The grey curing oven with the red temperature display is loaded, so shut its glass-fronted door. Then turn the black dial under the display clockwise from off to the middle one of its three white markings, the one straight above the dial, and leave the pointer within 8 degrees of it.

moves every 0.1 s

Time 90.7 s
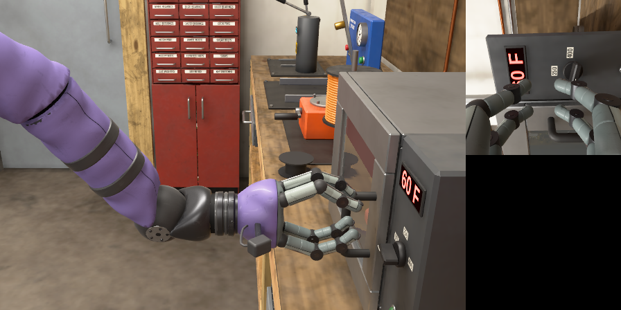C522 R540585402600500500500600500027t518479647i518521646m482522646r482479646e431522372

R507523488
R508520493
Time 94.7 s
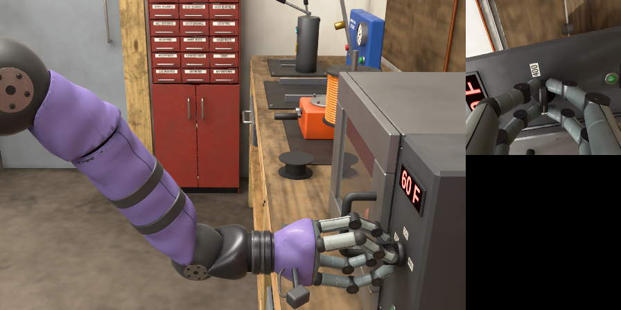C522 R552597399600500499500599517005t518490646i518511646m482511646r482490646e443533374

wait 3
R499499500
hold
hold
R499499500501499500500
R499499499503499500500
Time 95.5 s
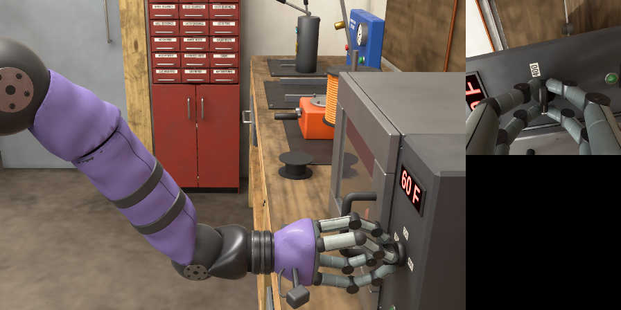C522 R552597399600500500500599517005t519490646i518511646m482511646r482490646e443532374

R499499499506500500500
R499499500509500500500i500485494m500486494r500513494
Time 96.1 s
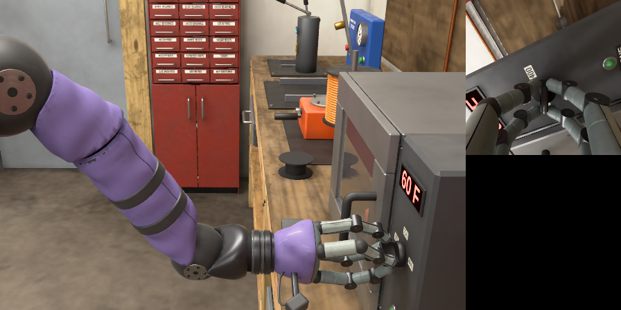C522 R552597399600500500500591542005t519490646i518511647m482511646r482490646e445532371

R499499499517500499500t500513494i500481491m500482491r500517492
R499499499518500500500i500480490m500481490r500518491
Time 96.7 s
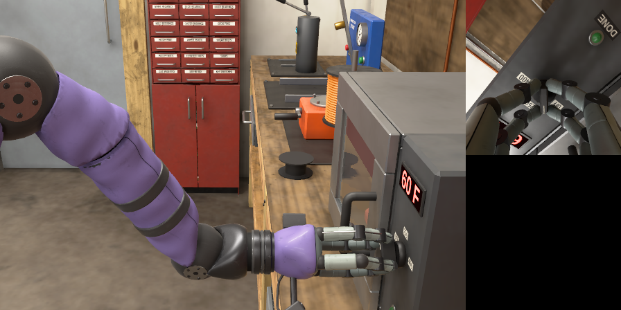C522 R552597399600500499500566575004t519491646i518511646m482511646r482491646e447532368

R499499499518500499500
R499499499517500500500
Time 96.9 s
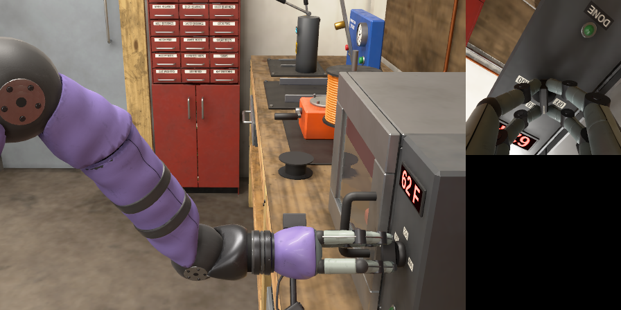C522 R552597399600500499501555584004t519491646i518511646m482511646r482491646e448532367

R499499500517500500500
R499500500518500500500
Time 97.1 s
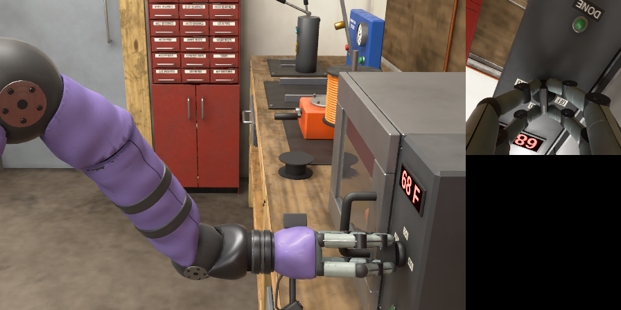C522 R552597399600500499501544590004t519490646i518511646m482511646r482491646e449532366

R499500500518499499500
R499500500518500499500t500509496i500486494m500487494r500512495
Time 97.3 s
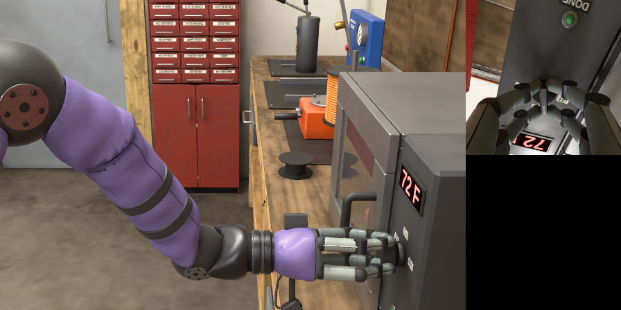C522 R552597399600500499501530595004t519490646i518511646m482511646r482490646e450532365

R499500500517500500500
R498500500515500500500
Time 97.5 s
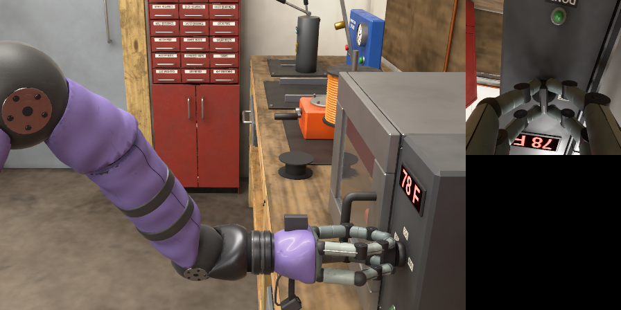C522 R552597399600500499501517598005t519490646i518511646m482511646r482490646e451532364

R499500500513500500500
R499499500510500500500t500511495i500484493m500485493r500514493
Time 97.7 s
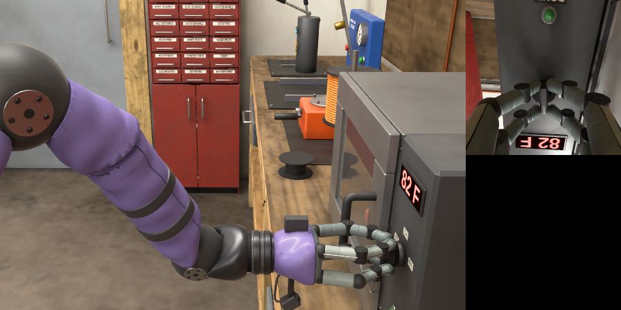C522 R552597399600500499501507600005t519490646i518511646m482511646r482490646e451532363

R499499500506499500500t500510496i500486494m500487494r500512494
R499500500504499499500t500511495i500484493m500485493r500514493
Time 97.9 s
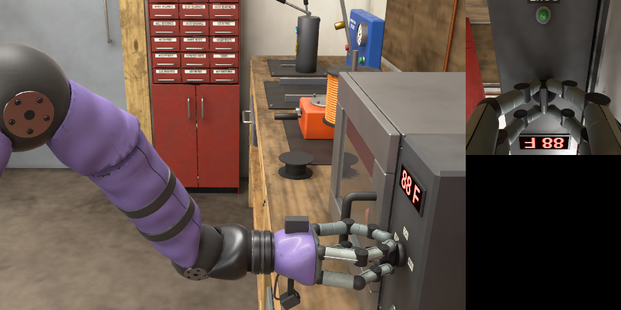C522 R552597398600500499501502600005t519490646i518511646m482511646r482490646e451532362

Rt500510496i500486494m500487495r500512495
Rt500511495i500484493m500485493r500514494
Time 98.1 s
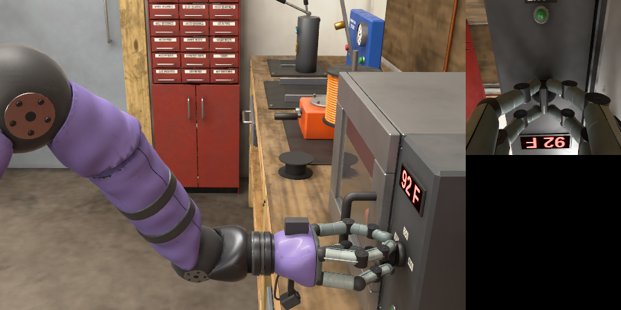C522 R552597398600499500500500600005t519490646i518511646m482511646r482490646e452532362

Rt500510496i500486494m500487494r500512495
Rt500511495i500484493m500485493r500514493
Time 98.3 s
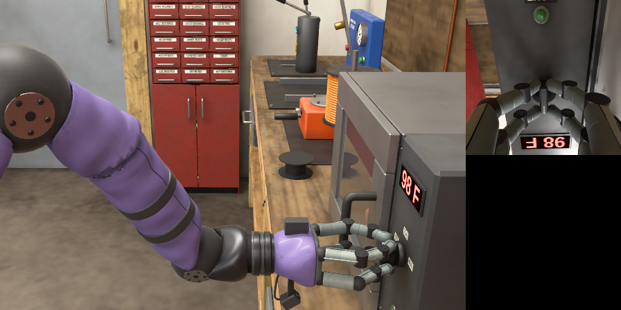C522 R552597398600500500500500600005t519490646i518511646m482511646r482490646e452532362

Rt500509496i500487495m500488495r500512495
Rt500503499i500495499m500496499r500504499
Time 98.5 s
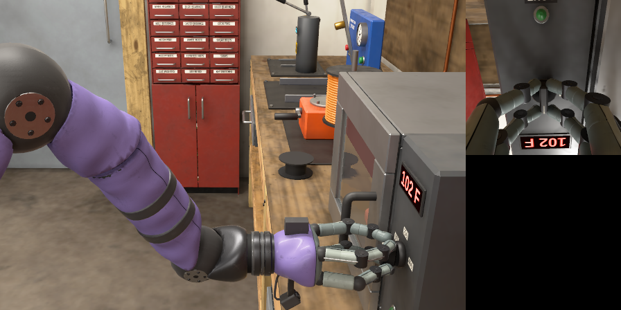C522 R552597398600500500500500600005t519490646i518511646m482511646r482490646e452532362

Rt500499500i500501500m500501500r500499500
R499499500t500499500i500501500m500501500r500499500
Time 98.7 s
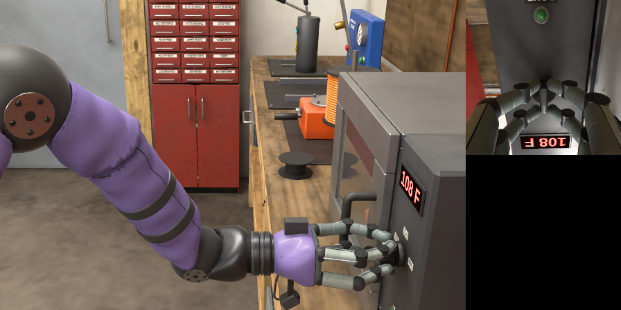C522 R552597398600500500500500600006t519490647i518512647m482511647r482489647e452532362

Rt500498500i500502500m500502500r500498500
Rt500498500i500502500m500502500r500498500
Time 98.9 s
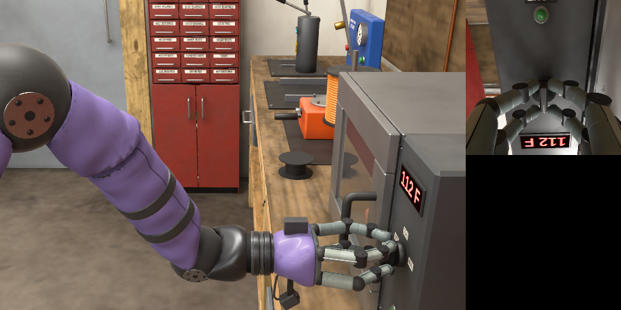C522 R552597399600500500500500600009t519488647i518513647m482513647r482488647e452532362

Rt500494500i500505500m500505500r500495500
Rt500490500i500509500m500510500r500490500
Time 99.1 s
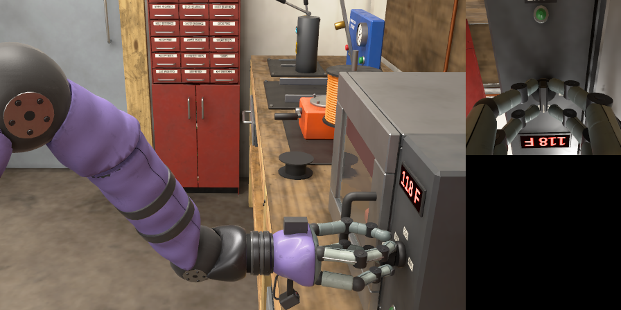C522 R552597399600499500500500600013t519486647i518515647m482514647r482486647e452532362

Rm500508500
hold
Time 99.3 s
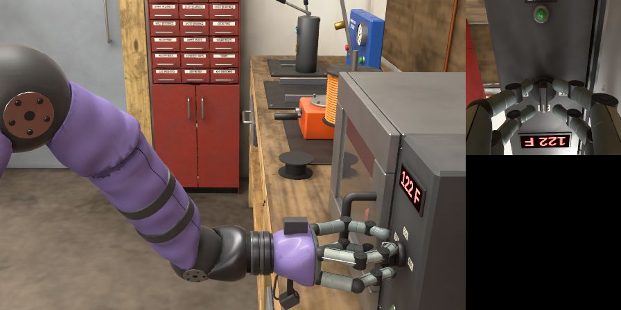C522 R552597399600499500500500600025t519479647i518520647m482520647r482480647e452532362

hold
Rm500501500
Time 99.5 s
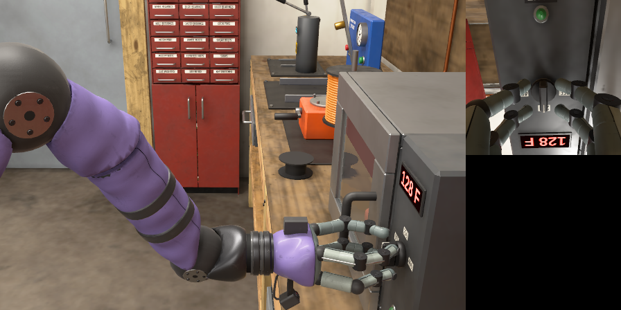C522 R552597399600499500500500600029t519478647i518522647m482522647r482478647e452532362

R499500500t500499500i500502500m500502500r500498500
R498500500
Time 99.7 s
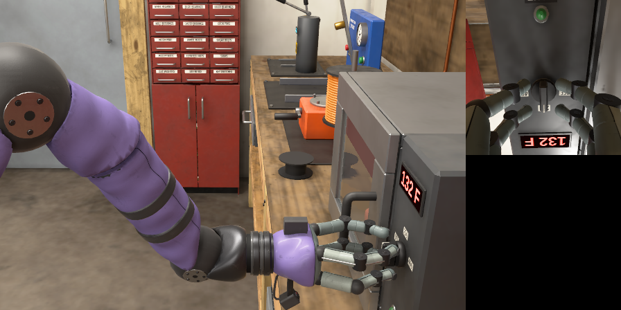C522 R552597398600499500500500600029t519477647i518523647m482523647r482477647e452532362

R497499500t500498500m500502500
R495499500t500497500i500503500m500503500r500497500
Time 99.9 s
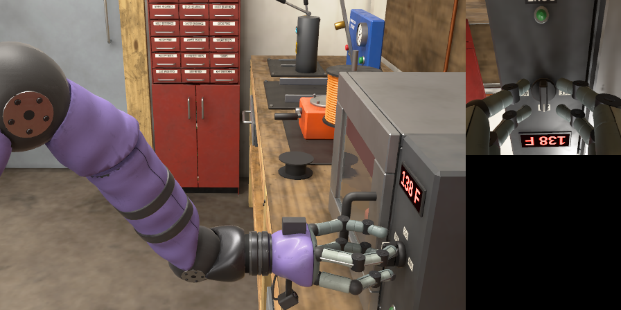C522 R551597398600499500500500600031t519476647i518524647m482524647r482476647e451532362

R493499500t500498500i500502500m500502500r500498500
R490498500t500493500i500507500m500507500r500493500
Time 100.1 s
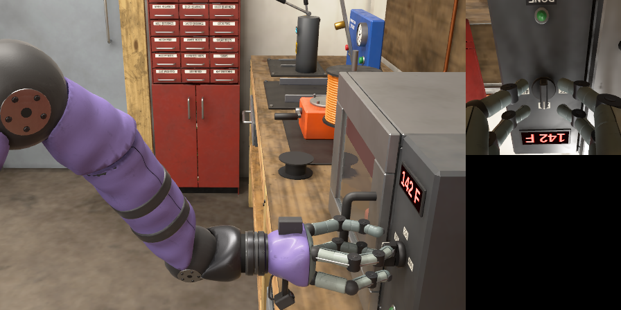C522 R550597398600499500500500600035t519475647i518525647m482525647r482475647e451531362

R487498500t500498500i500502500m500502500r500498500
R485498500t500494500i500506500m500506500r500494500
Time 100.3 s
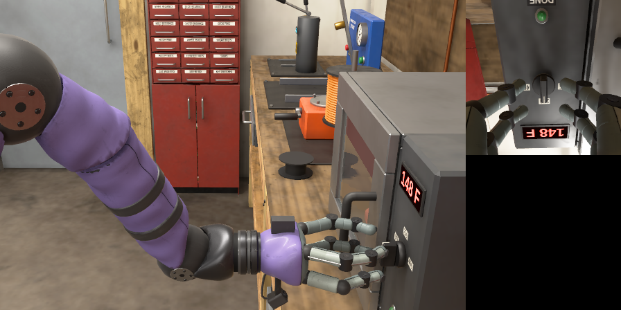C522 R547596398600499500500500600042t519471647i518529647m482529647r482471647e449530362

R484498500t500499500i500502500m500501500r500498500
R483497500t500493500i500507500m500507500r500493500
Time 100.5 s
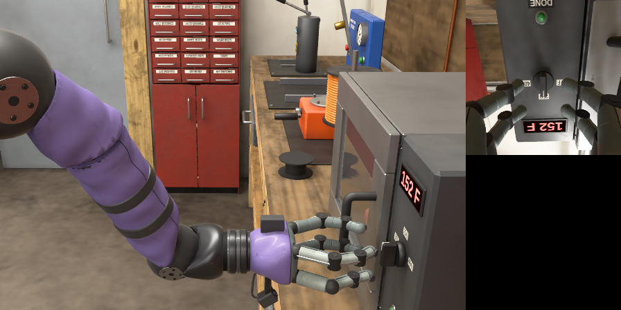C522 R543596399600499500500500600045t519469647i518531647m482530647r482469647e448529362

R483498501t500499500i500502500m500502500r500498500
R484498501t500494500i500506500m500507500r500494500
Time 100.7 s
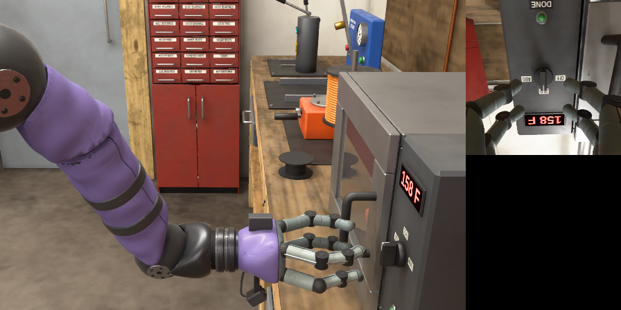C522 R539596399600500500500500600051t519466647i518533647m482533647r482467647e446527362

R484497500t500499500i500502500m500502500r500498500
R484498499t500493500i500507500m500507500r500493500
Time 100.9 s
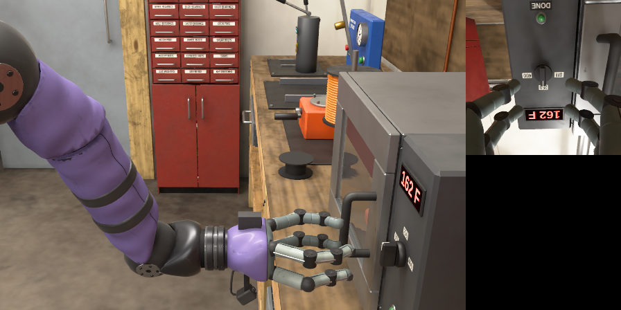C522 R536595399600499500500500600055t519465647i518535647m482535647r482465647e444526362

R484498500t500498500i500502500m500502500r500498500
R484498500t500493500i500507500m500507500r500493500
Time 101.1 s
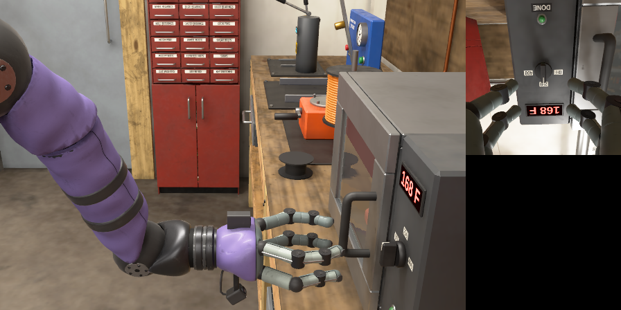C522 R532594399600499500500500600060t519462647i518538647m482538647r482462647e443525362

R484498500t500498500i500502500m500502500r500498500
R484498500t500493500i500507500m500507500r500493500
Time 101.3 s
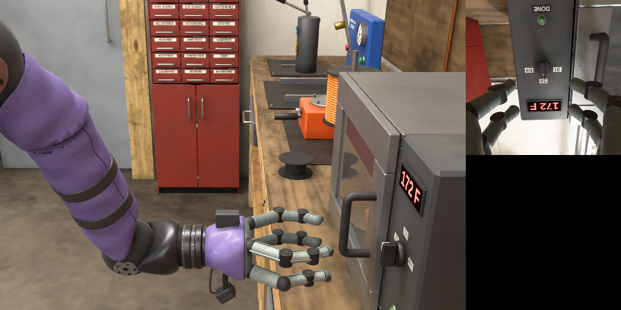C522 R529594399600499500500500600065t519459647i518540647m482540647r482460647e441524362

R484499500t500498500i500503500m500503500r500497500
R485499500t500493500i500508500m500508500r500492500
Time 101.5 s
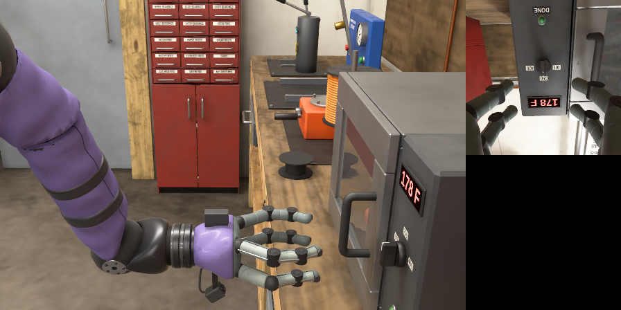C522 R525594399600499500500500600071t519456647i518543647m482543647r482457647e440523363

R487499500t500498499i500503499m500503499r500497499
R489499500t500493499i500508499m500507499r500493499
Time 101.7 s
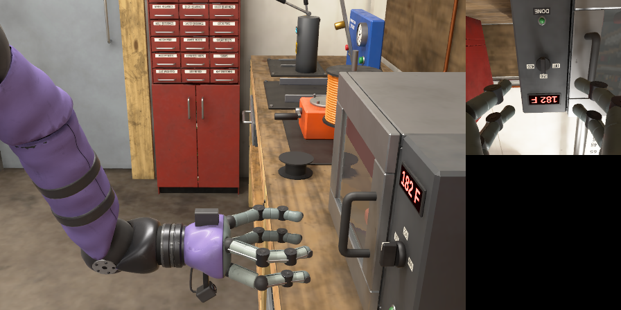C522 R522594399600499500500500600077t519454647i518546647m482546647r482454647e439522363

R492498500t500497500i500503500m500503500r500497500
R495498500t500492500i500508500m500508500r500492500
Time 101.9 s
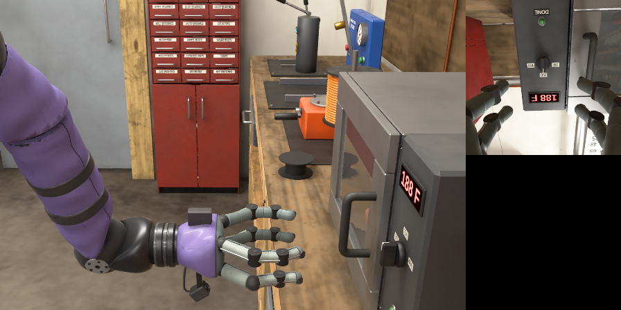C522 R520593399600499500500500600083t519451646i518550647m482549646r482451646e438521363

R497499500t500489500i500511500m500512500r500488500
Rt500484500i500516500m500516500r500484500
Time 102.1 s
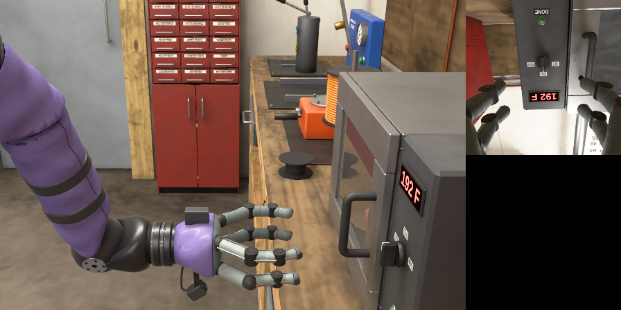C522 R519593399600499500500500600093t519445647i518554647m482554647r482446647e437521363

Rt500483500i500518500m500518500r500482500
Rt500487500i500514500m500514500r500486500
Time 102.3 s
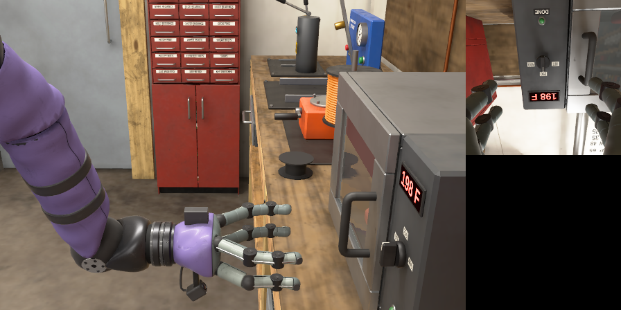C522 R519593399600499500500500600116t519434647i518566647m482566647r482434647e437521363

hold
Rt500496500r500497500
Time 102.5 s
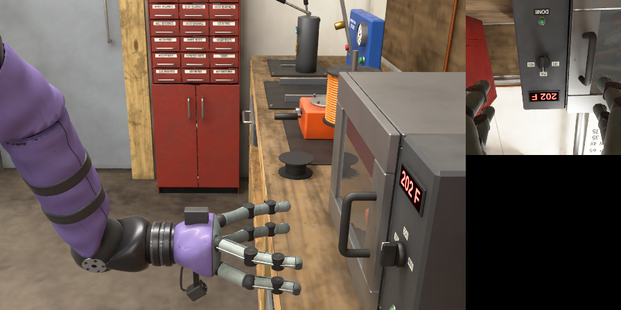C522 R519593399600499500500500600126t519428647i518573647m482573647r482427647e437521363

Ri500501500
Rt500499500
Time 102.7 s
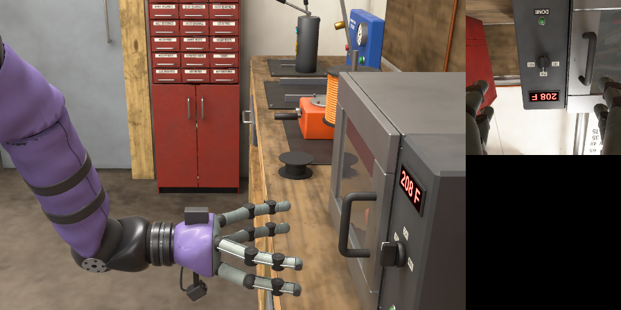C522 R519593399600499500500500600126t519425647i518574647m482574647r482426647e437521363

hold
Rt500501500
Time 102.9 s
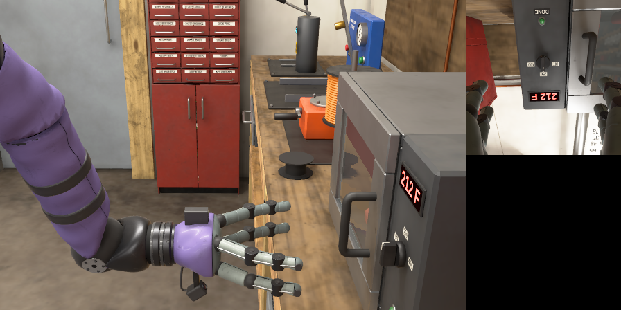C522 R519593399600499500500500600126t519425647i518574647m482574647r482426647e437521363

hold
hold
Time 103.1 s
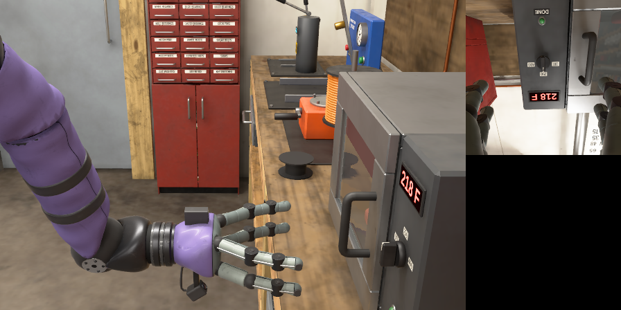C522 R519593399600499500500500600126t519426647i518574647m482574647r482426647e437521363

hold
hold
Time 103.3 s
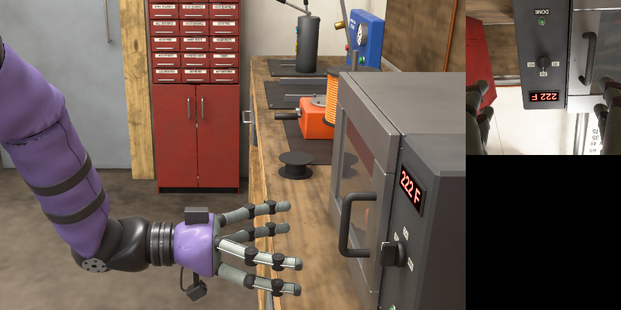C522 R519593399600499500500500600126t519426647i518574647m482574647r482426647e437521363

hold
hold
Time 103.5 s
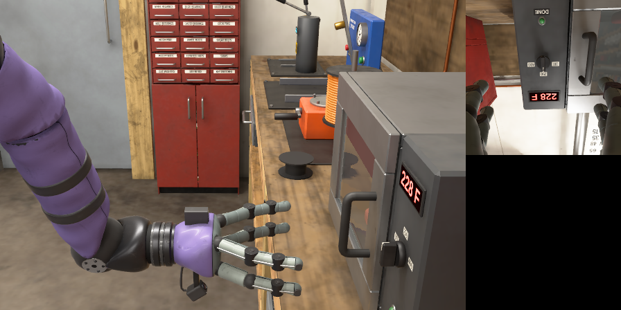C522 R519593399600499500500500600126t519426647i518574647m482574647r482426647e437521363

hold
hold
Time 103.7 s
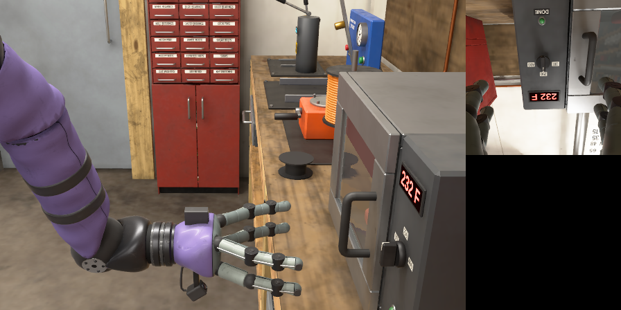C522 R519593399600499500500500600126t519426647i518574647m482574647r482426647e437521363

hold
hold
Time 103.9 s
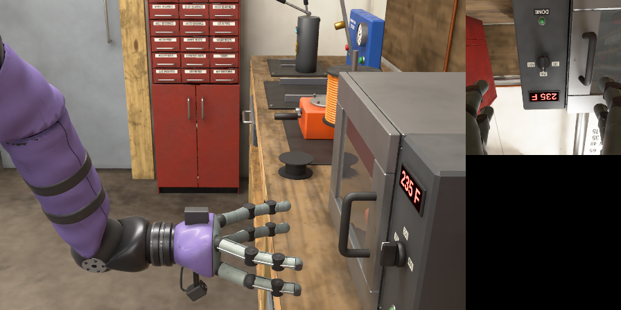C522 R519593399600499500500500600126t519426647i518574647m482574647r482426647e437521363

done
